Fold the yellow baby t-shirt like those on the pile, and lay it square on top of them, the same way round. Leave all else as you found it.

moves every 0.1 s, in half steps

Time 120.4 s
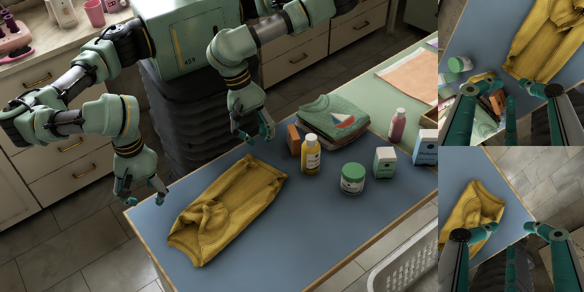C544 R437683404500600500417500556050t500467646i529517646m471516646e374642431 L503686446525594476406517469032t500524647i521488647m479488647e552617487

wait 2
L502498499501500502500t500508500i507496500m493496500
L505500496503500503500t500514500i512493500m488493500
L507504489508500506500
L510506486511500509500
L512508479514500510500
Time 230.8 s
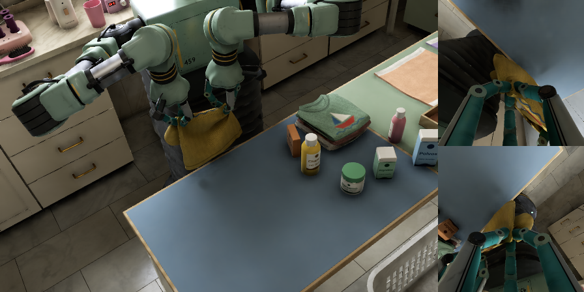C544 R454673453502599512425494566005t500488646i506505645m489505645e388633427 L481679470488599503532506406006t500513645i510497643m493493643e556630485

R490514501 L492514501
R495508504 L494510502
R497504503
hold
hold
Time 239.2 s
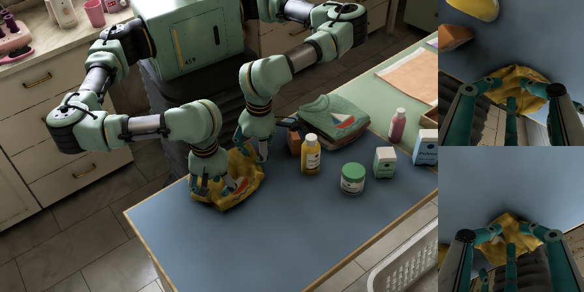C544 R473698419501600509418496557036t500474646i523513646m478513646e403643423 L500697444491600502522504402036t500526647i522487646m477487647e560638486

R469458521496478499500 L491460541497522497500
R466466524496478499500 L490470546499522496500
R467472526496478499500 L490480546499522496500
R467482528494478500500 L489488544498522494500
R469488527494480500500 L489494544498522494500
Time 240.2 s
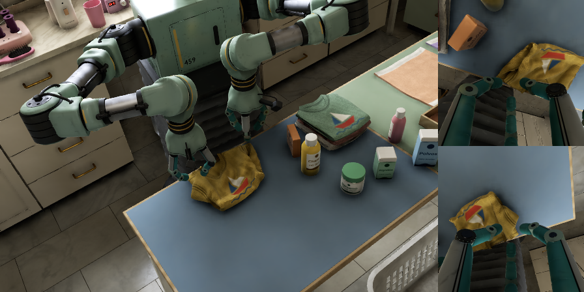C544 R460692429500600502405499530036t500474646i523513646m478513646e391637426 L495692461498600501492501400036t500526647i522487646m477487647e561630488

R477498531496484499500 L489498542499516496500
R481498525496488499500 L492498532497512499500
R488498521498490501500 L494498525499510498500
L497498516
hold
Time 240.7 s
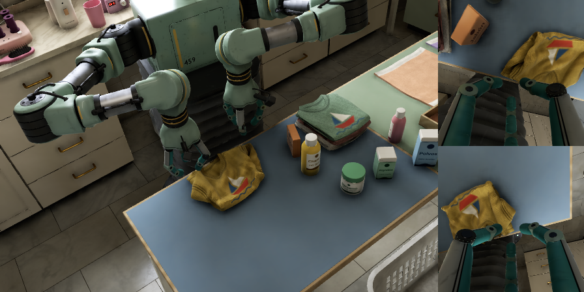C544 R457692433500600500403500523036t500474646i523513646m478513646e387637427 L494692466500600500484500401036t500526647i522487646m477487647e560629488

R499498504
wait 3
R501498504497498499500 L497498503498502501500
R499500504497494499500 L495500504497504499500
R500504506495486497500 L489504504495506497500
R499508509494480496500 L485506505495508497500
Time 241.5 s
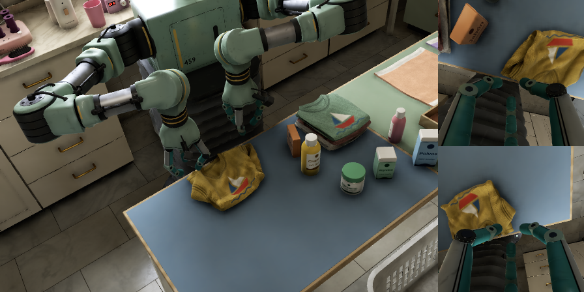C544 R457692433501600499402501520036t500474646i523513646m478513646e387637427 L493692466501600499482499402036t500526647i522487646m477487647e559629487

R499510509494474494500 L480510504494512496500
R497512509491472492500 L478512503494514496500
R497514509491468491500 L478514503492516494500
R499516511491466491500 L478516503492518494500
R499516511491464491500 L478518503491518492500
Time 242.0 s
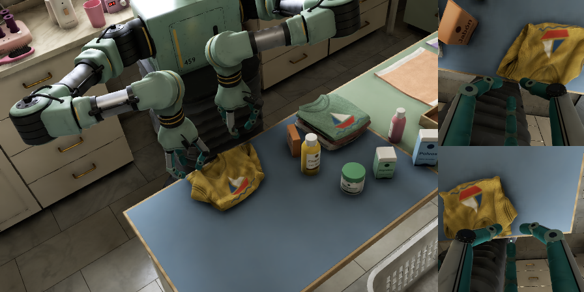C544 R456695434507600494400507500036t500474646i523513646m478513646e383639428 L489695466504600494473496404036t500526647i522487646m477487647e554629484

R499516511491464491500 L478518503491518492500
R499518509489464491500 L480518503489518493500
R499518509491464491500 L482518502490518495500
R500518506491464491500 L484520503492518494500
R502516506491464491500 L486520503492518494500
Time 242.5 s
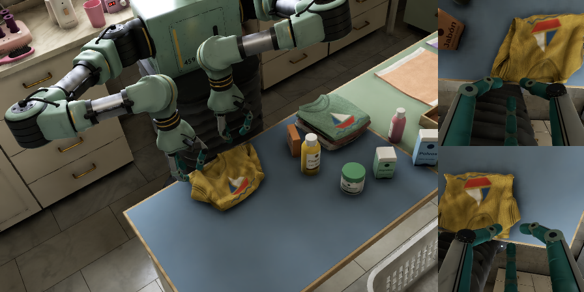C544 R456699436515598490404512475036t500474646i523513646m478513646e379642429 L485699466507599487461491408036t500526647i522487646m477487647e549629481

R502516506491464491500 L489520504492518494500
R502516506488464489500 L490520501491518492500
R501516504488464489500 L492520503491518492500
R503518503488464489500 L494520502491518492500
R503518501491462491500 L496522501492516494500
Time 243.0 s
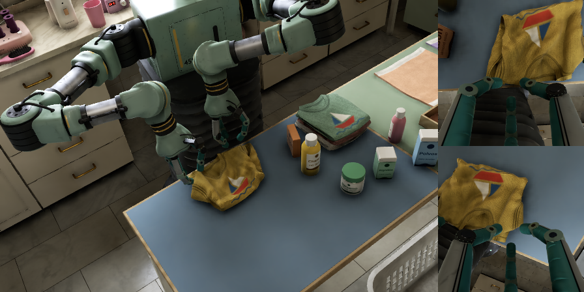C544 R457703436525596488415516450036t500474646i523513646m478513646e373646431 L483704466510598481449489415036t500526647i522487646m477487647e544629479

R504518501491464491500 L498522501492516494500
R504516501491468492500 L499524498
R505516503494476494500 L499524498
R504516501 L501524497
R504516501 L501522497
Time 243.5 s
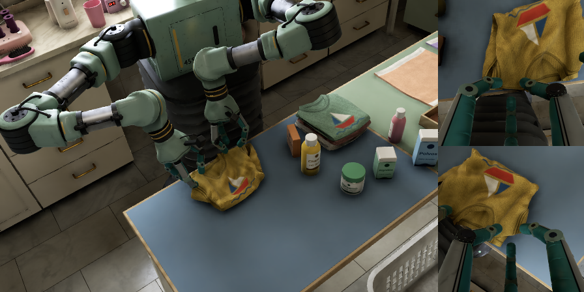C544 R458707436532594489428517433036t500474646i523513646m478513646e370649433 L482709465511597477443487419036t500526647i522487646m477487647e542631478

R506514500 L501520497
R506510500 L501518497
R504508501 L501514497
R503506501 L502510499
R503502501
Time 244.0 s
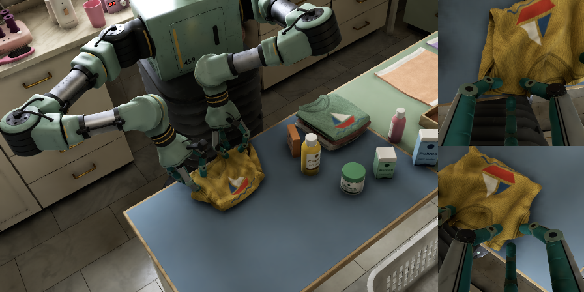C544 R458710435533594489428517433036t500474646i523513646m478513646e370651432 L482713464511597477443487419036t500526647i522487646m477487647e542634477

hold
hold
L501498502
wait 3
Rt500503500i498499500m502499500 L503498501m501500500
R503498501t500504499i494497498m505497498 Lt500495498i494503498m507504497
R503500501t500502500i497499500m502499500 L504498499t500497500i497501500m504502500
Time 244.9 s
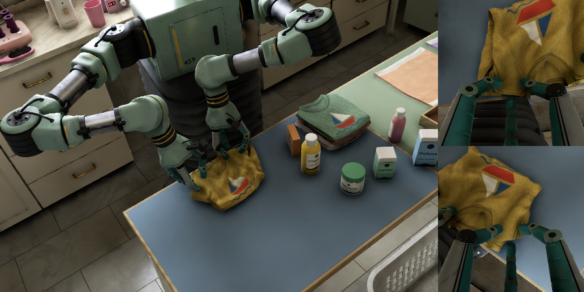C544 R459710435533594489428517433032t500476646i521512646m479512646e370651432 L483713464511597477443487419033t500525646i521488646m479488646e542634477

R505500503t500502499i498499499m502499499 Lt500497499i496502498m505502498
Rt500508497i491495496m509495496 L502498499t500491497i489506495m511506495
R505500503t500503501i497498501m502499501 L502500499t500497501i498502501m503502501
Rt500501502m500500502 Lt500499502
R504500501t500501502i500500503m499500503 L502500499t500500502i502499503m499499503
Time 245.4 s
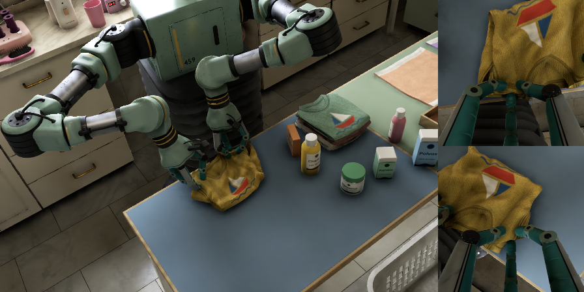C544 R459711435533594489428517433022t500481646i515509646m483510646e371651432 L483714463511597477443487419019t500519646i515491645m486492646e542634477

Rt500504500i497498501m502498501 L502498499t500496501i498501501m502501501
R504500501t500505500i495497500m504498500 L502498499t500495500i496502500m504502500
Rt500505500i495497500m505497500 L502498499t500495500i496502500m504503500
R503500503t500505500m505498500 L502498499t500496500i496502500m503502500
R503500503t500502499i498499499 Lt500495498i494503497m507504497
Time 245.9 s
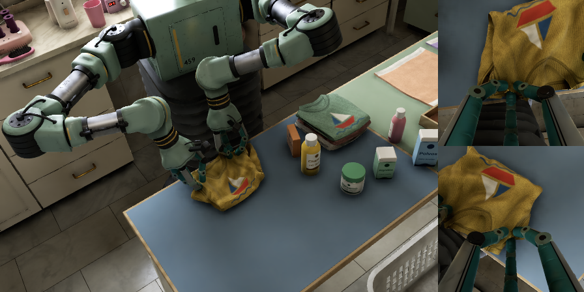C544 R460711435533594489428517433010t500487647i511506647m488507647e372651432 L483714462511597477443487419010t500513647i512493647m489494647e543634477

Rt500509496i488493493m511494494 L503498501t500487493i484509490m517509489
Rt500515492i479488486m519489487 Lt500482489i478513484m523513483
Rt500517490i478487484m521487484 Lt500483490i479511485m522512484
Rt500518489i477486482m522486483 Lt500482490i478512485m523513483
Rt500518489i477486482m523486482 L501498502t500482489i478512484
Lm523513482
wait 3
R501494502500502500500 L501494502
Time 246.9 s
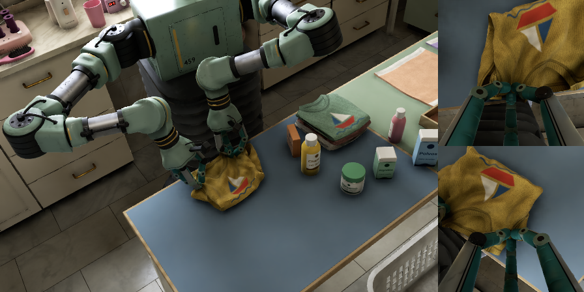C544 R460711435533594489428517433002t500491645i506504645m492505645e372652432 L483714462511597477443487419001t500509645i508496644m493496645e543635477

R499488503501506502500 L503488501501498502500
R499482503501512504500 L503480501503496501500
R497476505502516506500 L504474501503494503500
R497472505503520508500 L502472499505494503500
R496470506503522508500 L502470499505494503500
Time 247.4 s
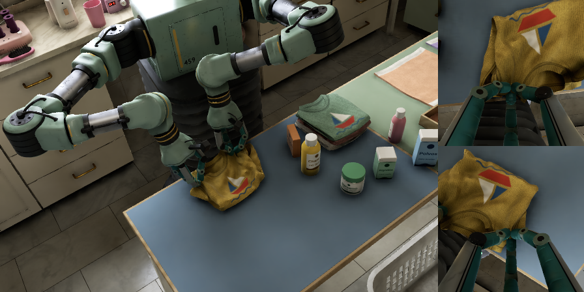C544 R460709435529595488423516439002t500491645i506504645m492505645e373650431 L484711462511597479445488417001t500509645i508496644m493496645e544633478

R494470506504522507500 L502468499505494503500
R494470506505522509500 L502468499504494501500
R494470506505522509500 L502468499505494503500
R496470506503524509500 L504468499504494501500
R496472506503522508500 L504468499505494503500
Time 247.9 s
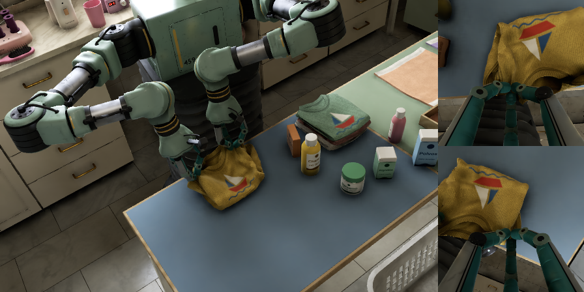C544 R458703436522597487413513452002t500491645i506504645m492505645e377645430 L484705461510598483449490415001t500509645i508496644m493496645e545630479

R496472506503522508500 L504468499503494503500
R496476506504518505500 L503474501503494503500
R497480503504514505500 L503480501
hold
R501492502501504502500 L501492502
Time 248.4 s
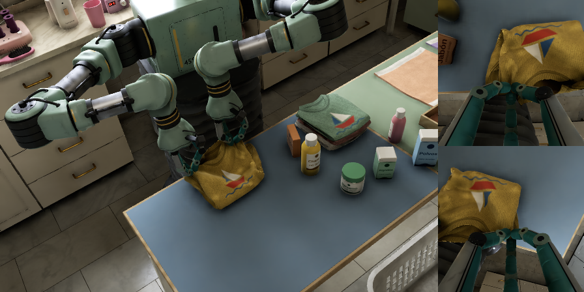C544 R457699436517598487408511463002t500491645i506504645m492505645e379642429 L484700461509598485452491413001t500509645i508496644m493496645e546627481

hold
hold
hold
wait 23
R501496502 L503494501
R499492498500502500500 L504492499
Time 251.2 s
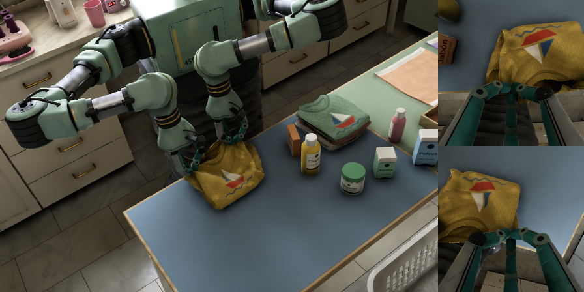C544 R457699436516598487407511464002t500491645i506504645m492505645e379642429 L484700461509598485452491413001t500509645i508496644m493496645e546627481

R501486496 L509484495502498499500
R499480492501504502500 L510480492
R501474489 L513472489503498501500
R500470487503504503500 L515468487e516494509
R499466485503504503500 L518462484e519490513
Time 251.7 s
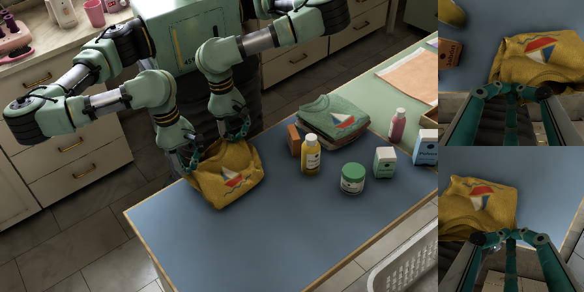C544 R457695433515598487406510466002t500491645i506504645m492505645e379640429 L487696459509599487453492412001t500509645i508496644m493496645e548625482

R501464485503506503500 L518460484503500501500e517486513
R501460483503506503500 L517456482503500503500
R499456484503506503500 L515452482
R497454486503506503500 L514450485503498503500
R496452489503506503500 L511448488
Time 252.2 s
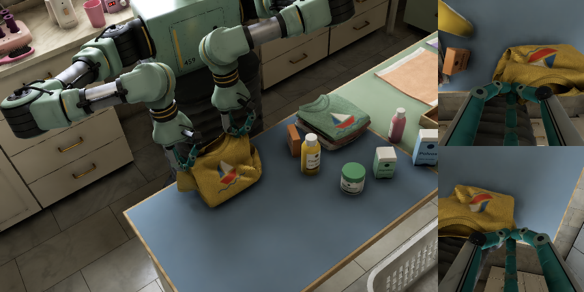C544 R456687430512599489405509470002t500491645i506504645m492505645e380635430 L490687455507599489453493412001t500509645i508496644m493496645e551621485

R497452491501506504500 L509448491503498501500
R497450491501506504500 L508446493503500501500
R497450491503506503500 L506446494503500501500
R496450493503506503500 L504444494503500503500
R496450493503506503500t500519489 L504444494
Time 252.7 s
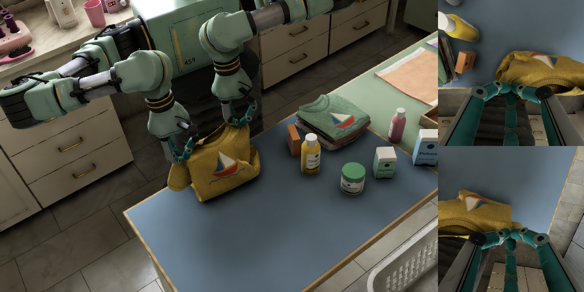C544 R456678427510599491404507474002t500491645i506504645m492505645e380630431 L491677453506599491453495412001t500509645i508496644m493496645e551615488

R494450496503506503500 L503442495503498503500
R494448496503506503500 L503442495
R494448496503506503500 L501442497503498501500
R494448496503506503500 L499444498503498501500
R493448498503506503500 L498444501503500501500
